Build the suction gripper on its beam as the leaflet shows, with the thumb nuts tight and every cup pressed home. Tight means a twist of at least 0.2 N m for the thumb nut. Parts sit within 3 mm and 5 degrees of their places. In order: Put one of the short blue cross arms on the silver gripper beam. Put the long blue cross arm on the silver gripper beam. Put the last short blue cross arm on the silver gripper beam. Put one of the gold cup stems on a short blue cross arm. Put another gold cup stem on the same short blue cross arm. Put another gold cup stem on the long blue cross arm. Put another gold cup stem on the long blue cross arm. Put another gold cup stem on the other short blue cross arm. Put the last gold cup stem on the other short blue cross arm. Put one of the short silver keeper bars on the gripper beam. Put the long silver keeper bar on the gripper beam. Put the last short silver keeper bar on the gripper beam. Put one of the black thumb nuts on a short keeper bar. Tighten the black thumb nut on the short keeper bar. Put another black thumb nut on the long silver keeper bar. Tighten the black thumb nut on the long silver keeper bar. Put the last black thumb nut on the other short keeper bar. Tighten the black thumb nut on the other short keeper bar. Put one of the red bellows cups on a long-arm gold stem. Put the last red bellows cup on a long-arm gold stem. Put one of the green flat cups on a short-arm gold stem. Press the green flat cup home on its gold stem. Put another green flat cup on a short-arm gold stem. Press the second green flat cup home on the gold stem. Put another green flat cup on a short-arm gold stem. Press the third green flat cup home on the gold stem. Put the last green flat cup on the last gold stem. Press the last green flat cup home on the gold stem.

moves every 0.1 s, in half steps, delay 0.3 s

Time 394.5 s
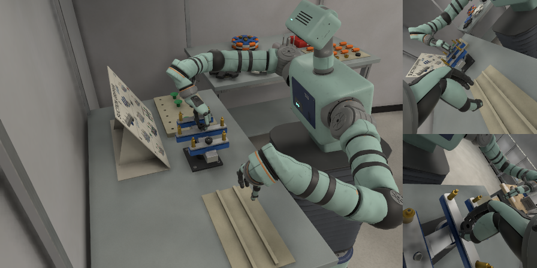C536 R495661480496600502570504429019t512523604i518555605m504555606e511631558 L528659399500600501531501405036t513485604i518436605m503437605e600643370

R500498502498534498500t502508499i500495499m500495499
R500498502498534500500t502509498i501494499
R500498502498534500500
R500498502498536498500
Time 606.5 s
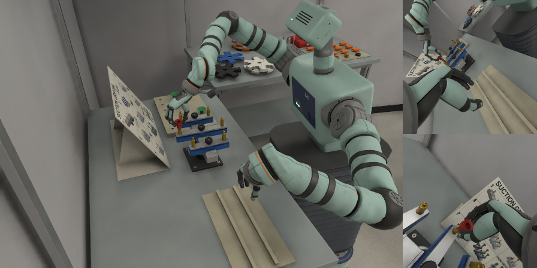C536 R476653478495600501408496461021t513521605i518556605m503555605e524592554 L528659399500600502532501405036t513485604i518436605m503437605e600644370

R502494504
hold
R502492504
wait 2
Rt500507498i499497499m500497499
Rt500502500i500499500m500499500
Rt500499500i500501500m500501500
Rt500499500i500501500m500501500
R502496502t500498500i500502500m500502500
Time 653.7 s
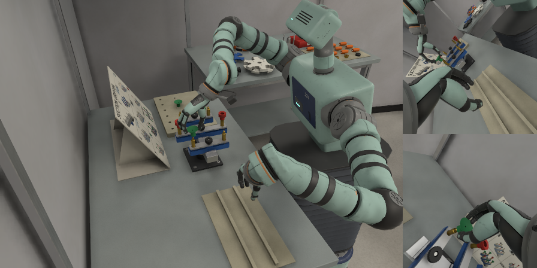C536 R489647460491600502408492461033t513518605i517565605m502563606e526593540 L528659399500600501531501405036t513485604i518436605m503437605e600644370

hold
hold
R504498504
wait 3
R502498502500500502500
R502500502500500504500
R502502502500500504500
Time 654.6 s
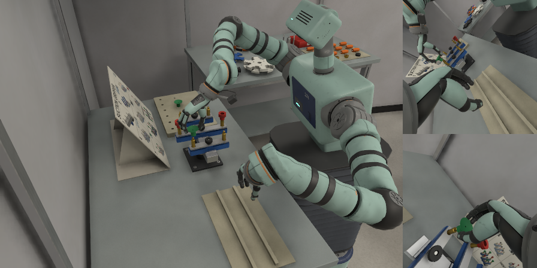C536 R489647460491600502408492461033t513518605i517565605m502563606e526593540 L528659399500600501531501405036t513485604i518436605m503437605e600644370

R502502502498500506500
R502502502498500506500
R502500502
R504500502500500502500
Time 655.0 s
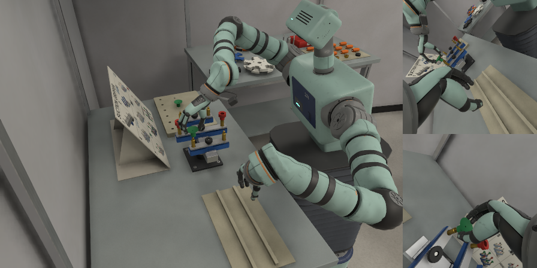C536 R489648460488599502409490461033t513518605i517565605m502563606e526593540 L528659399500600501531501405036t513485604i518436605m503437605e600644370

hold
hold
hold
hold
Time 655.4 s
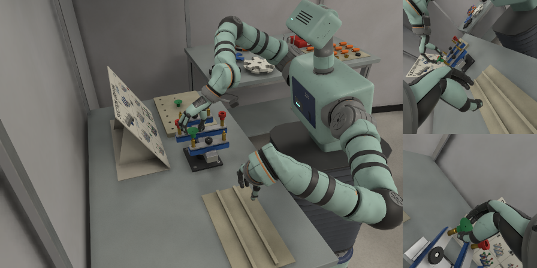C536 R489649459485599502409487461033t513518605i517565605m502563606e526593540 L528659399500600501531501405036t513485604i518436605m503437605e600644370

hold
hold
R500498502500500502500
hold
R500496502498500502500
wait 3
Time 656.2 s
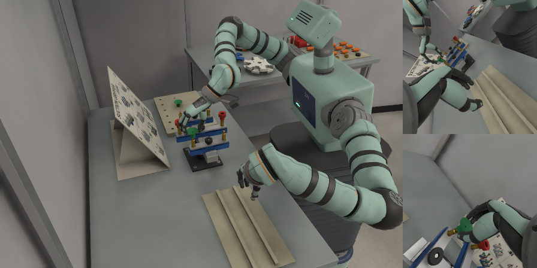C536 R489649459484599502409486461032t513518605i517565605m502563606e526593540 L528659399500600501531501405036t513485604i518436605m503437605e600644370

hold
hold
R504496504
hold
R504496502
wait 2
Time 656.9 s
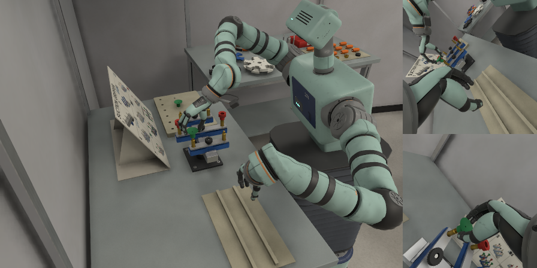C536 R489649459484599501409486461032t513518605i517565605m502563606e526593540 L528659399500600501531501405036t513485604i518436605m503437605e600644370

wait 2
R502500504
R500502504500500502500
R500502504
R502502504
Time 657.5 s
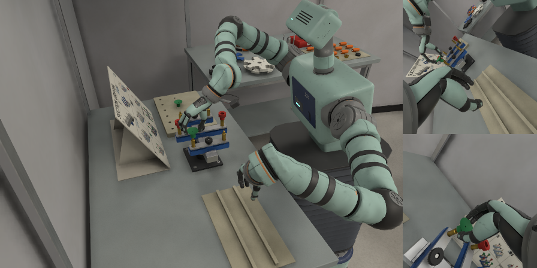C536 R489649459484599501409486461032t513518605i517565605m502563606e526593540 L528659399500600501531501405036t513485604i518436605m503437605e600644370

R502502502
R502502502
R504502502
hold
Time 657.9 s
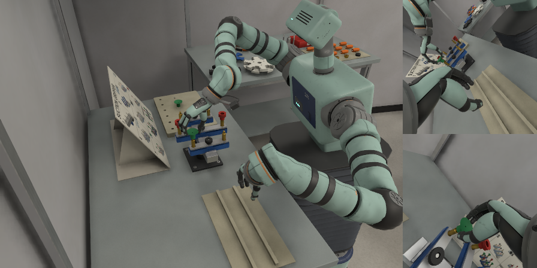C536 R489650459483599501409485461032t513519605i517565605m502563606e526593540 L528659399500600501531501405036t513485604i518436605m503437605e600644370

hold
R502498504
hold
hold
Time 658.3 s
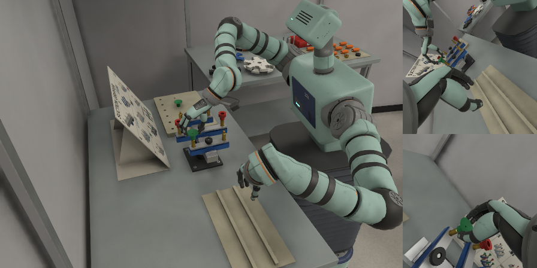C536 R489651459483599501409485461032t513519605i517565605m502563606e526594539 L528659399500600501531501405036t513485604i518436605m503437605e600644370

hold
Rt499499500m501499500
Rt500499500i500499500m500499500
Ri500501500m500501500
Rt500499500i500502500m500502500
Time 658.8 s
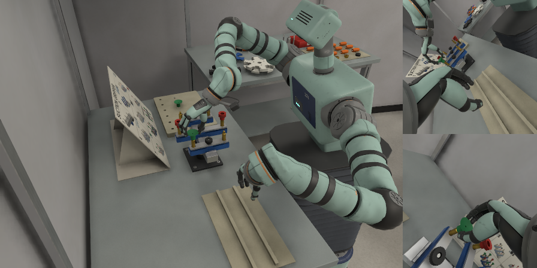C536 R489651459483599501409485461032t513519605i517565605m502563606e526594540 L528659399500600501531501405036t513485604i518436605m503437605e600644370

Rt500498500i500503500m500503500
Rt500497500i500503500m500503500
Rt500491500i500508500m500507499
Rt500491500m501506499
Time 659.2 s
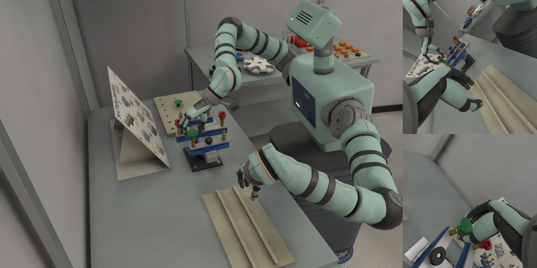C536 R489651459483599501409485461035t513517605i517566605m502565606e526594540 L528659399500600501531501405036t513485604i518436605m503437605e600644370

Ri500503500
Ri500499500
hold
hold
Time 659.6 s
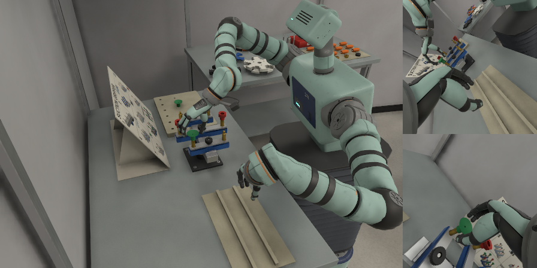C536 R489651459483599501409485461050t513509605i517573605m503571606e526594540 L528659399500600501531501405036t513485604i518436605m503437605e600644370

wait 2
R502496502500500498500
R502494502
R502492504500500496500
R500490504498500492500
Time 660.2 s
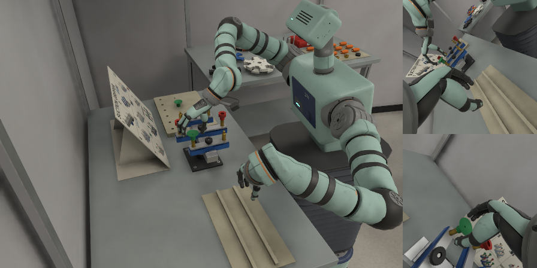C536 R489651459483599501409485461052t513507605i517572606m503572606e526594540 L528659399500600501531501405036t513485604i518436605m503437605e600644370

R500488502498500488500
R500488502500500488500
R500488502500500490500
R500490502500500492500
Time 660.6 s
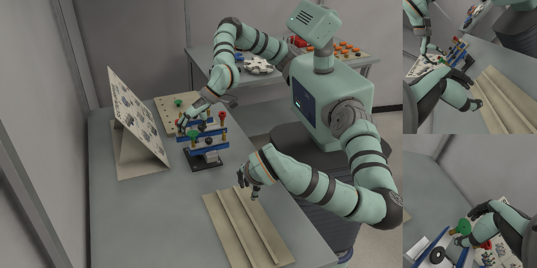C536 R489649459490599501408491461052t513507605i517572606m503572606e525594540 L528659399500600501532501405036t513485604i518436605m503437605e600644370

R500492504500500494500
R500494504500500496500
hold
hold
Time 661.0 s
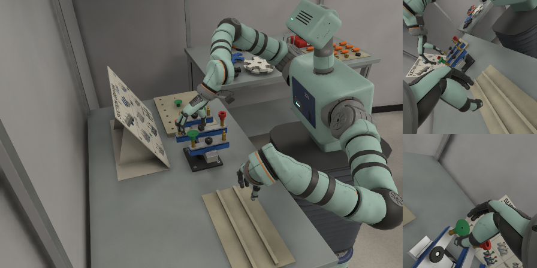C536 R489648459496600501408497461052t513507605i517572606m503572606e525595540 L528659399500600501531501405036t513485604i518436605m503437605e600644370

hold
Rt500504500i500495500m500494500
Rt500509500i500490500m500489500
Rt500510500i500489500m500488500
Rt500510500i500488500m500487500
Rt500511500i500487500m500487500
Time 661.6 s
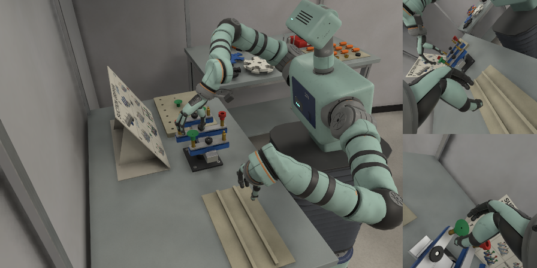C536 R489648459497600501408498461050t513508605i517571606m503571606e525595540 L528659399500600501531501405036t513485604i518436605m503437605e600644370

Rt500512500i500488500m500491500
Rt500511499i500493499m500494499
Rt500506499i500496499m500497499
Rt500503499i500496499m500497499
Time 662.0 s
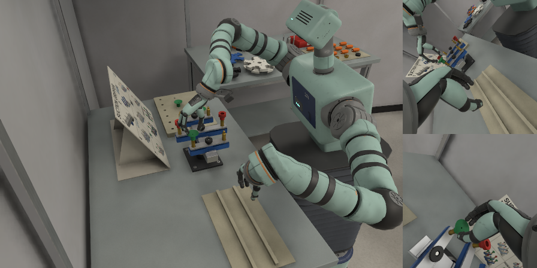C536 R489648459497600501408498461023t513520605i517556606m503555606e525595540 L528659399500600501531501405036t513485604i518436605m503437605e600644370

Rt500507497i500493498m501496499
Rt500502500i501500500m501500500
R502498502t500507498i500497499m500498499
R500500502t499497501i500504501m500501500
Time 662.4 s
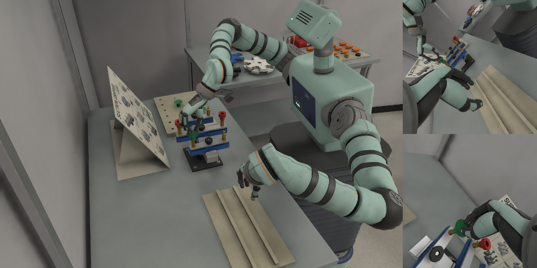C536 R489648459497600501408498461005t513530604i517547605m503548605e525595540 L528659399500600501531501405036t513485604i518436605m503437605e600644370

Rm500501501
R502500504i500503501
R502500504
R500500504
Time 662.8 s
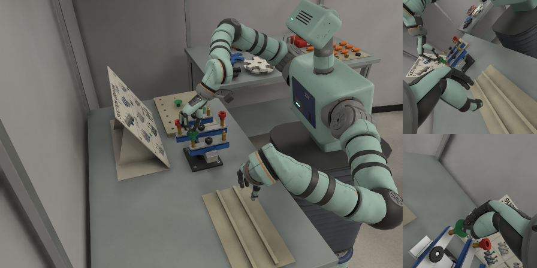C536 R488648459497600501408498461000t513534603i518545604m504547604e525595540 L528659399500600501531501405036t513485604i518436605m503437605e600644370

hold
R502500504
hold
R502500502
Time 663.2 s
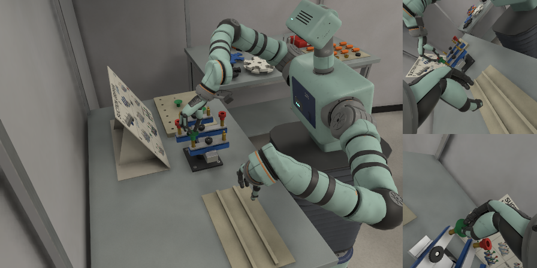C536 R488649460497600501408498461005t512530604i518548605m504548605e524596540 L528659399500600501531501405036t513485604i518436605m503437605e600644370

R500502502
R500504502
Rt500501501
R500506502m499500500
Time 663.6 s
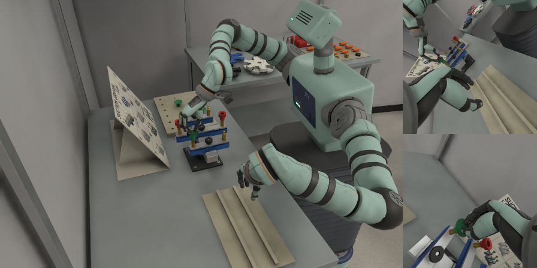C536 R488649460497600501408498461005t512530604i518548605m504548605e524596540 L528659399500600501531501405036t513485604i518436605m503437605e600644370

hold
Rt501500500
R500508502t501500500
Rm501500500
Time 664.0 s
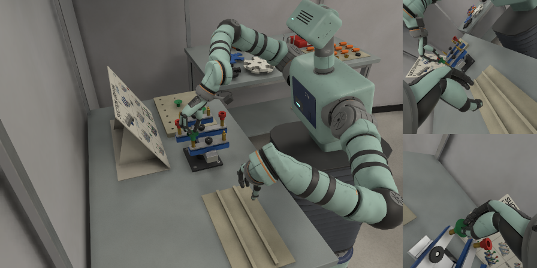C536 R488649460497600501408497461005t512530605i518548605m504548605e524596540 L528658399500600501531501405036t513485604i518436605m503437605e600644370

hold
Rt501500500
R500504502
R500500502
R500496502
R502494502e504494498
R504492504t501501499
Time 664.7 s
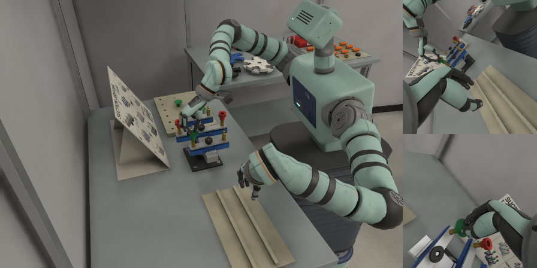C536 R488649460497600501408498461005t512530605i518548605m504548605e524596540 L528659399500600501531501405036t513485604i518436605m503437605e600644370

R504492504
Rt499500500
hold
hold
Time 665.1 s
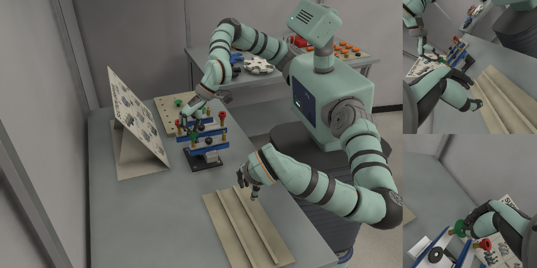C536 R488649460497600501408498461004t513531604i518548605m504548605e525595540 L528659399500600501532501405036t513485604i518436605m503437605e600643370

Rt500494500i500506500m500506500
Rt500488500i500512500m500512500
Rt500484500i500516500m500516500
Rt500482500i500517500m500517500
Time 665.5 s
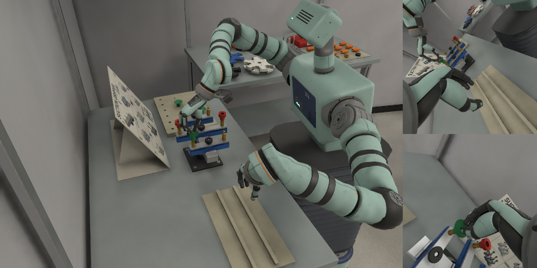C536 R488648460497600501408498461005t512530605i518548605m504548605e525595540 L528659399500600501531501405036t513485604i518436605m503437605e600643370

hold
hold
hold
hold
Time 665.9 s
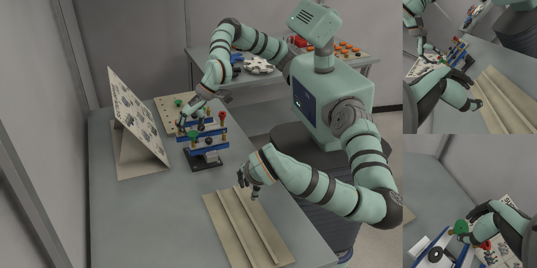C536 R488648460497600501408498461041t512513605i518567605m504566605e525595540 L528658399500600501531501405036t513485604i518436605m503437605e600643370

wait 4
R502498502
hold
R502500502
R502502502
R504504502
R504504502
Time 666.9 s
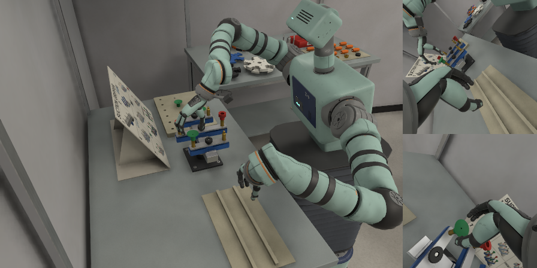C536 R488649459497600501408498461050t512508605i518570605m504570605e525595540 L528659399500600501531501405036t513485604i518436605m503437605e600643370

R502504502
R500504504
R500502504
R502500502
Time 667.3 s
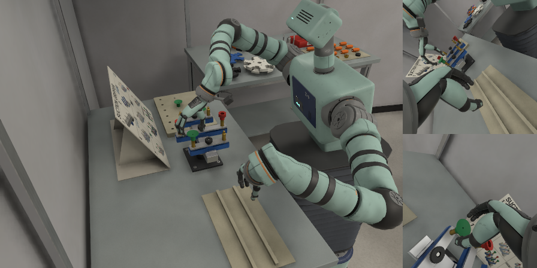C536 R488650459497600501408498461050t512508605i518570605m504570605e525595540 L528659399500600501531501405036t513485604i518436605m503437605e600643370

R502500502
hold
hold
hold
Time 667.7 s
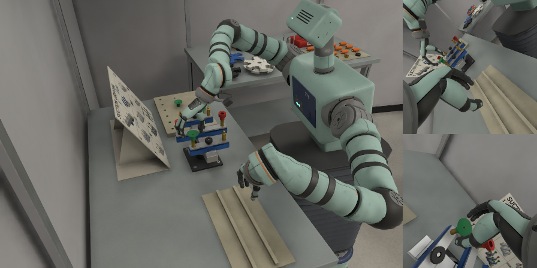C536 R488651459497600501408498461050t512508605i518570605m504570605e524596540 L528659399500600501531501405036t513485604i518436605m503437605e600643370

Rt500505500i500495500m500495500
R504496504
Rt500505500i500495500m500495500
Rt500504500i500495500m500495500
Rt500504500
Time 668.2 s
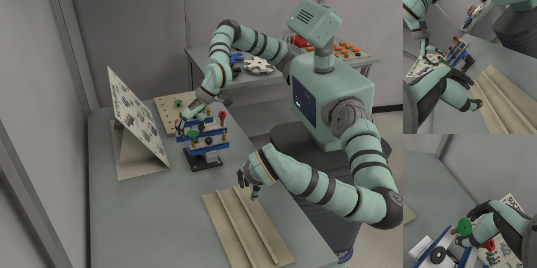C536 R488651459497600501408498461045t512510605i518568605m504568605e524596540 L528659399500600501531501405036t513485604i518436605m503437605e600643370

Ri500498500m500499500
Rt500504500i500498500
hold
Rt501505499i500496499m500498499
Rt501505499i500495499m500497499
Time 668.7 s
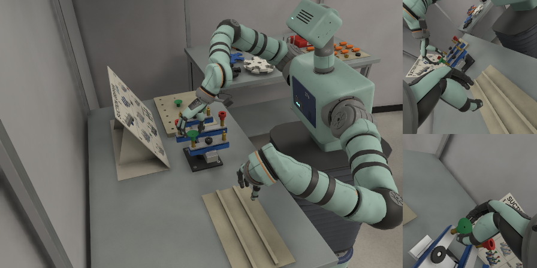C536 R488651459497600501408498461036t512514605i518563605m504563605e524596540 L528659399500600501531501405036t513485604i518436605m503437605e600644370

hold
Rt500506499
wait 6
R504494504
R504492504
hold
hold
hold
hold
R502492502
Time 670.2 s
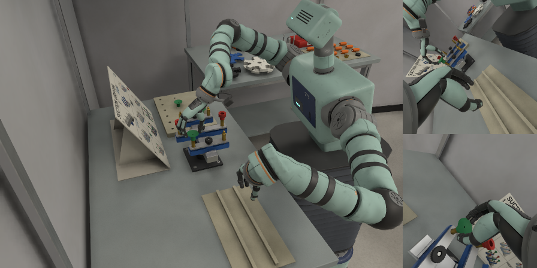C536 R488651459497600501408498461035t513515604i518563605m504562605e524596540 L528659399500600501531501405036t513485604i518436605m503437605e600643370

hold
R504492504
hold
R502496502i500496500m500498500
Ri500498500m500499500
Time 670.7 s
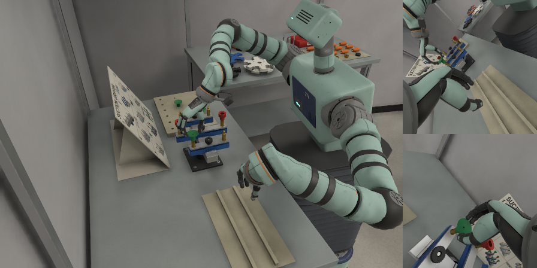C536 R488650459497600501408498461033t513516604i518562605m504562605e525595540 L528658399500600501531501405036t513485604i518436605m503437605e600643370

Rt500501500m500499500
Rt500499500
Ri500501500m500501500
R502492504t500497501i500504501m500503501
R502484504t500492501i500508501m500508501
R500472508t500489500i500510500m500510500
R498464516t500491500i500508500
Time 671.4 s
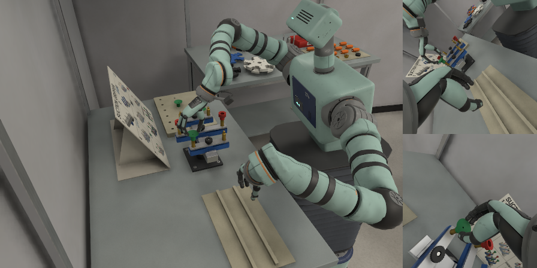C536 R488650459497600501408498461028t513519604i518560605m504560605e525595540 L528659399500600501531501405036t513485604i518436605m503437605e600644370

R495470538
R490482564500498500500i500502500
R486492584500496500500
R482496594500496498500
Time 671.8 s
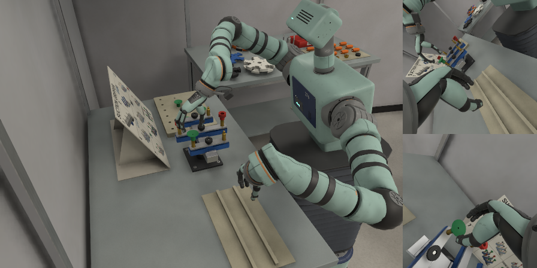C536 R488645461497600501408498461047t513510604i518570606m504570605e525593542 L528659399500600502531501405036t513485604i518436605m503437605e600644370

R483500596500496498500
R483502596
R485502598502496500500
R485502602
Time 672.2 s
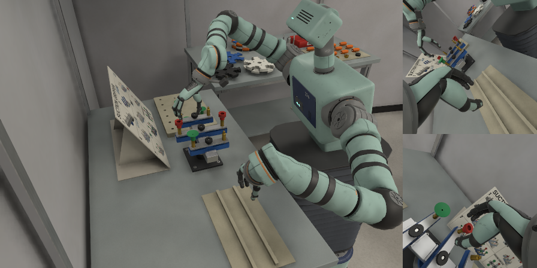C536 R485643477497600500409497459051t513507604i518572606m504571605e523592559 L528659399500600502532501405036t513485604i518436605m503437605e600644370

R483502604500496498500e518516586
R483502602
R485504600502496500500
R487504596502496500500
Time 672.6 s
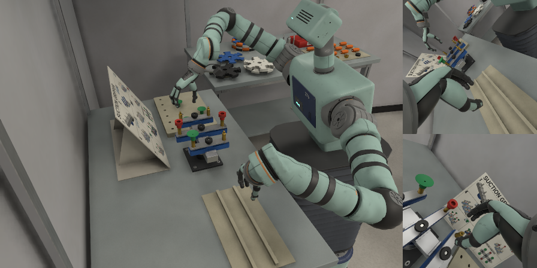C536 R480644501497600500410497456052t513507604i518572606m504571605e526596584 L528659399500600502531502405036t513485604i518436605m503437605e600644370

R487504598
R485502600500498500500
R485500600500496500500
R485500600502496498500
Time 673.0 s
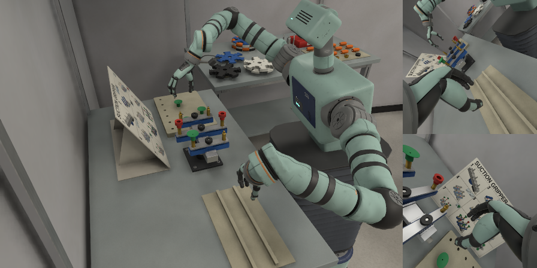C536 R477645520497600500412497453052t513507604i518572606m504571605e531600597 L528658399500600502531501405036t513485604i518436605m503437605e600644370

R483500598502496498500
R481500597500496500500
R481506597500496500500
R482514594502496500500
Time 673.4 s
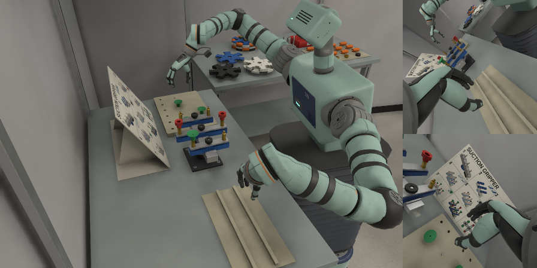C536 R473646545497600500413498451052t513507604i518572606m504571605e542606614 L528658400500600501531501405036t513485604i518436605m503437605e600644370

R486528582
R490542564
R493554542
R497560522
